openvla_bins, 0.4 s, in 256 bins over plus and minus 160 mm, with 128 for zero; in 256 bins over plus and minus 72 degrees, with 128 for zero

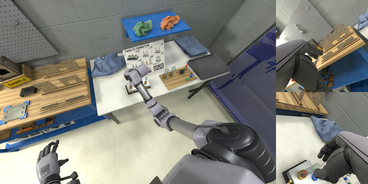R -69 -99 772, 0 42 91, -76 -59 27, 26, tips 15 27 125, 22 68 125, 5 68 125, -11 40 66, -27 38 59. L -422 327 503, -35 12 93, 49 87 7, 96, tips 15 12 123, 26 -105 124, 5 -106 125, -16 -106 122, -40 -102 103. Base. Head -39 62. Camera 1614, 0 -47 -88

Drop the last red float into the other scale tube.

145 114 121 128 128 128 69 128 128 128 128 128 128 128 128 128 128 128 128 128 128 128 128 128 128 128 128 128 255 128 128 128 128 128 128 128 128 128 128 128 128 128 128 128 128 128 128 128 128
